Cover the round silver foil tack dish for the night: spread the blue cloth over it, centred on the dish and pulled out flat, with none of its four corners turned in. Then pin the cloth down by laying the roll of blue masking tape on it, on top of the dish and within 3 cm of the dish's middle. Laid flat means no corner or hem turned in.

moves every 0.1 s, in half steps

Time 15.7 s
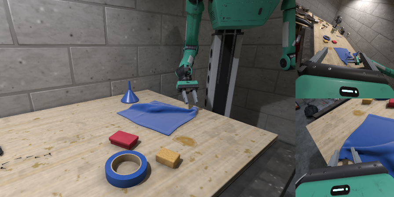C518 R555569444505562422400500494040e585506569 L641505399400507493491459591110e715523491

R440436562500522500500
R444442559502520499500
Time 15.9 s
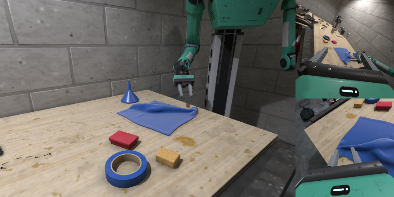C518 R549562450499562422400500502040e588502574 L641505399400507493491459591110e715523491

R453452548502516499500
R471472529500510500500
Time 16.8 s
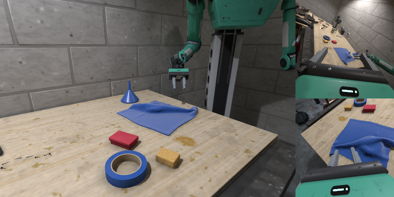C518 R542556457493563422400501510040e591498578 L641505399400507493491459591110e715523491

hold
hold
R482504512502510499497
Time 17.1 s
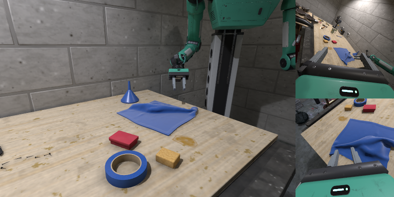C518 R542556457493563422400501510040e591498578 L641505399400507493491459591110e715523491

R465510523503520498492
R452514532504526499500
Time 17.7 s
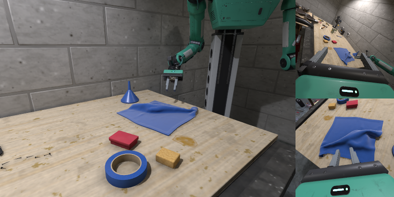C518 R532559463478566428404501529032e595498577 L641505399400507493491459591110e715523491

R480506513502512499500e495500503
R458512528504524499500
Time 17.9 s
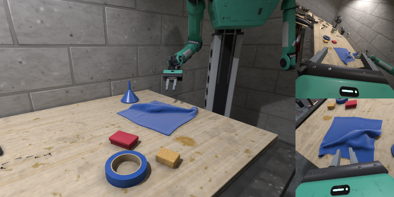C518 R530560464476566429405501532027e593498577 L641505399400507493491459591110e715523491

R463510524504520499500e520506487
R484504513502510499500e490498507
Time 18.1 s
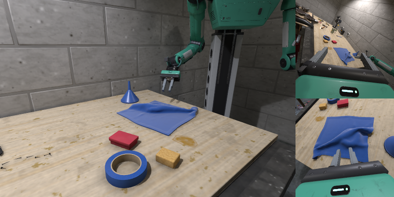C518 R526561467471567432408501540027e596499576 L641505399400507493491459591110e715523491

R494500506500502500495e472492519
R483504514502510499500e493498504
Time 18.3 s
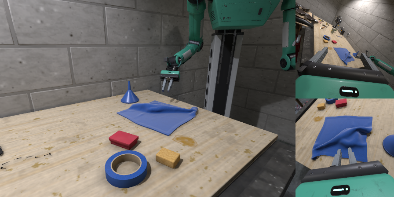C518 R525561468470567432409501541022e593498578 L641505399400507493491459591110e715523491

R460512527504522499500
R450524533504526499500
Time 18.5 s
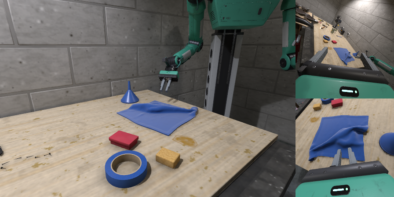C518 R521562470466568436412501548022e595498576 L641505399400507493491459591110e715523491

R453534531504520499500
R460544527502512499500
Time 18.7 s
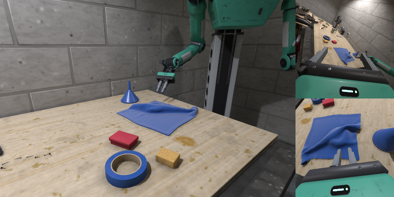C518 R517566473461569439416500554022e597500573 L641505399400507493491459591110e715523491

R467552522500506500503
R473550521
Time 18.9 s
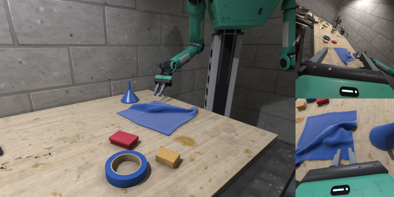C518 R513571476460569440417501556025e594501573 L641505399400507493491459591110e715523491

R480542516501500502495
R488528511
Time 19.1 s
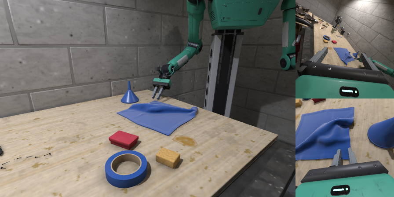C518 R511576477460569440417500556020e591502573 L641505399400507493491459591110e715523491

R495512503500500500500
hold
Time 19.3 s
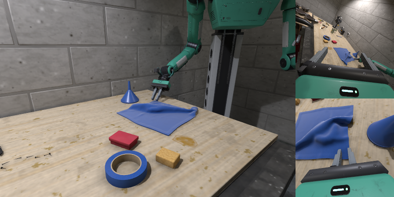C518 R510578478460569440417500556020e590502573 L641505399400507493491459591110e715523491

hold
R501498502
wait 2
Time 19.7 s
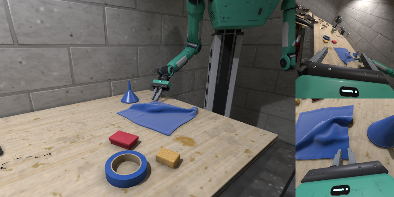C518 R510577478460569440417500556020e590502573 L641505399400507493491459591110e715523491

hold
R500502500
R500508500
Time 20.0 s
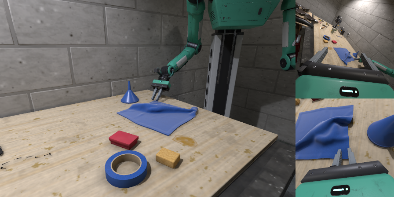C518 R510578478460569440417500556020e590502573 L641505399400507493491459591110e715523491

R500510500
R499510503
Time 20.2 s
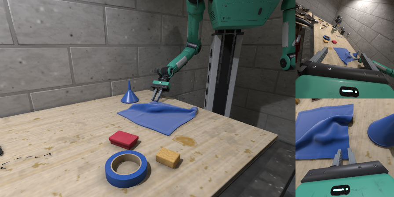C518 R510579478459569440417500556020e589503573 L641505399400507493491459591110e715523491

R499510503e504506492
R501512502e508508487
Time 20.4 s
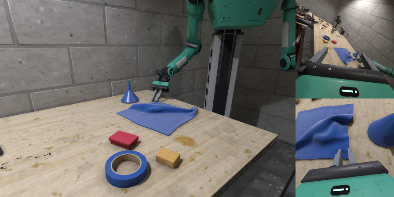C518 R510580478459569440417500556020e590503573 L641505399400507493491459591110e715523491

R501498502e497498502
Re492496506
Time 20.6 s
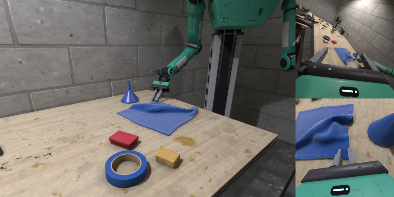C518 R510579478459569440417500556020e590503573 L641505399400507493491459591110e715523491

hold
hold
hold
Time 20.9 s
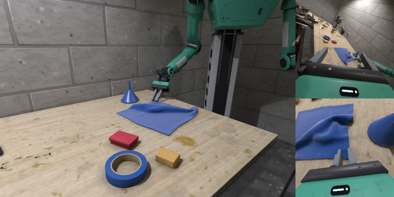C518 R510579478459569440417500556020e589503573 L641505399400507493491459591110e715523491

hold
R493502519
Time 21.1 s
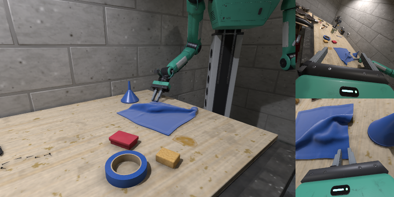C518 R510579478459569440417500556020e589503573 L641505399400507493491459591110e715523491

R487502538
R483500550e480476535
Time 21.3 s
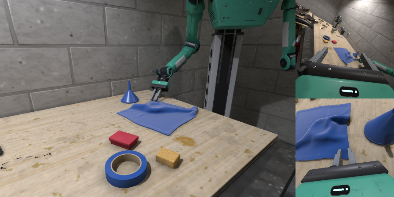C518 R509579482459569440417500556020e587501576 L641505399400507493491459591110e715523491

R483500550e486478529
R483500550
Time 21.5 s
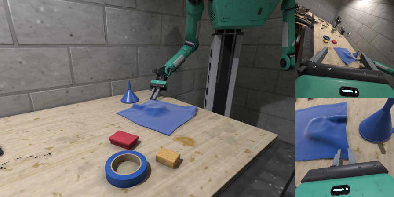C518 R507579487460569440417500556020e586498579 L641505399400507493491459591110e715523491

R483500547
R486500541
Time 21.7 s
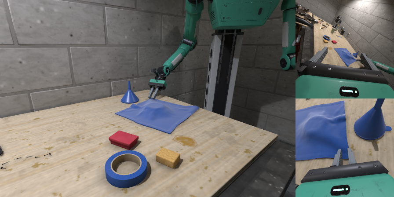C518 R505579492460569440417500556020e583495583 L641505399400507493491459591110e715523491

R490498531
R493486519
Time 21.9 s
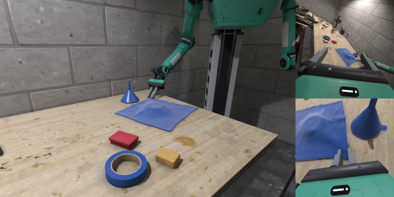C518 R504579495460569440417500556020e580493586 L641505399400507493491459591110e715523491

R498468504
R500440493
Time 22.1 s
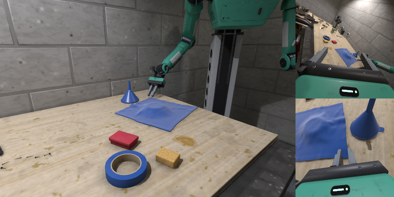C518 R504575495460569440417500556020e581492587 L641505399400507493491459591110e715523491

R498418482
R496410469
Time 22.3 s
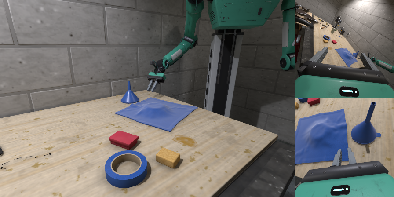C518 R504566493460570441417500556020e585491587 L641505399400507493491459591110e715523491

R495418457e522514483
R496448469
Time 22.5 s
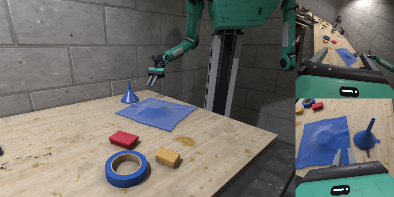C518 R503558488459569440417500556020e588492585 L641505399400507493491459591110e715523491

R497480488
hold
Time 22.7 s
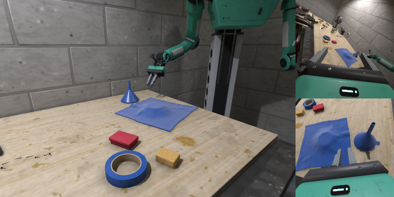C518 R503557488459570441417500556020e588493584 L641505399400507493491459591110e715523491

hold
R499500469500496500503
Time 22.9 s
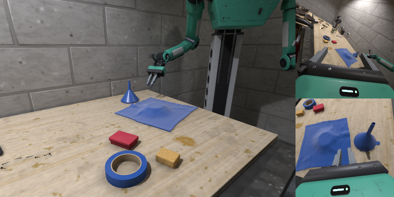C518 R503557488460570441417500556022e588493584 L641505399400507493491459591110e715523491

R498500436498492501507
R497502406497490499500
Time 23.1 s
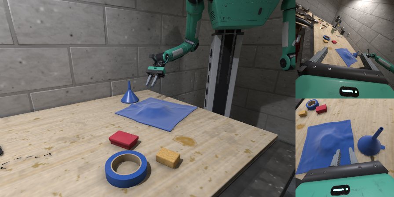C518 R503557479461569439415500553027e586497580 L641505399400507493491459591110e715523491

R496502394497488499504
R495502388498488501500
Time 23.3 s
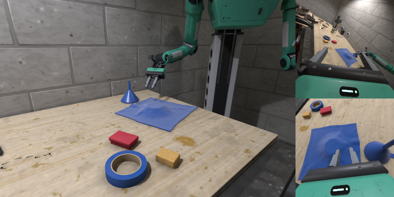C518 R502558467464568436413501550031e583503574 L641505399400507493491459591110e715523491

R496502390498488501505
R496500390498488501500e451550427
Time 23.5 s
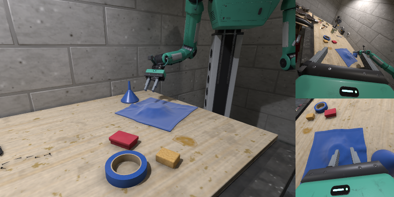C518 R502558456467568435411500546036e579510566 L641505399400507493491459591110e715523491

R496500390498486501504e447544427
R495500388498486501500e449540421
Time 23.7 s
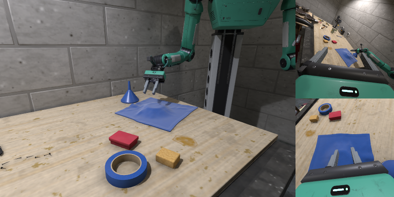C518 R501558444470568433409500541040e573514558 L641505399400507493491459591110e715523491

R496500387497488499504e453536416
R498500389497488499500e453532416
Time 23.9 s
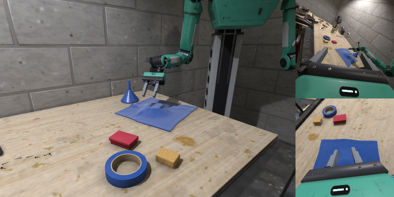C518 R501559432473567431407501537044e568518549 L641505399400507493491459591110e715523491

R496502390498488501500
R496502390498488501500
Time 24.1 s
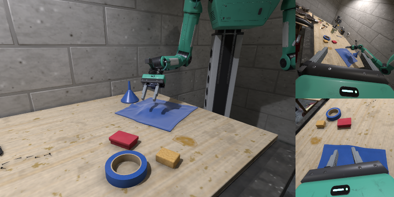C518 R500559420475567430406500533044e564521540 L641505399400507493491459591110e715523491

R496502390496488501500
R496504390497488499500
